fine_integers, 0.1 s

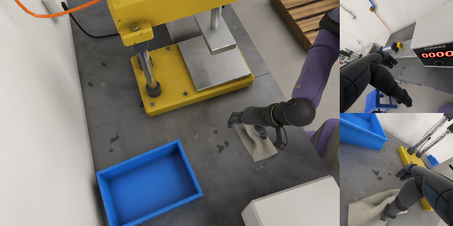R 248 -449 70, 0 -1 -100, -1 -100 1, 83, tips 17 -12 104, 26 93 106, 7 93 106. L 348 -41 250, 0 0 -100, -100 0 0, 83, tips 17 11 104, 26 -92 107, 7 -92 107. Camera 618 -421 868, -35 -30 -89, -48 87 -11
24807,-44851,6989,31340,-183,-3,8260,1692,-1220,10361,2632,9285,10578,718,9285,10578,34765,-4132,24994,-22229,22198,58,8260,1681,1082,10423,2632,-9182,10655,718,-9182,10655

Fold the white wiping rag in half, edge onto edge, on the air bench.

24549,-44700,7048,31225,-2778,-30,8260,1718,-1190,10353,2632,9332,10549,718,9332,10549,34761,-4139,24997,-22229,22197,33,8260,1681,1083,10423,2632,-9182,10655,718,-9182,10655
